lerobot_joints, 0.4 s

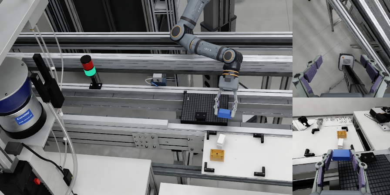R joints 7 52 100 5 -74 -118, 557 -579 83, 50 -65 -57, -79 -61 -1, 53. L joints 33 108 123 116 -89 -139, 390 339 337, 34 -8 -94, 14 -98 13, 106. Torso joints 883. Camera 1218 -1228 1261, -60 29 -75, 57 81 -15
{"right_j1.pos": 6.8, "right_j2.pos": 51.8, "right_j3.pos": 99.7, "right_j4.pos": 5.2, "right_j5.pos": -73.9, "right_j6.pos": -117.9, "right_grip.pos": 50, "left_j1.pos": 33.3, "left_j2.pos": 108.3, "left_j3.pos": 122.8, "left_j4.pos": 116.0, "left_j5.pos": -89.1, "left_j6.pos": -138.9, "left_grip.pos": 100, "t1.pos": 882.6}

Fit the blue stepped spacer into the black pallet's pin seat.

{"right_j1.pos": -2.4, "right_j2.pos": 53.3, "right_j3.pos": 106.4, "right_j4.pos": 0.9, "right_j5.pos": -82.3, "right_j6.pos": -104.8, "right_grip.pos": 41, "left_j1.pos": 32.8, "left_j2.pos": 108.9, "left_j3.pos": 122.8, "left_j4.pos": 116.3, "left_j5.pos": -88.5, "left_j6.pos": -139.1, "left_grip.pos": 100, "t1.pos": 882.5}
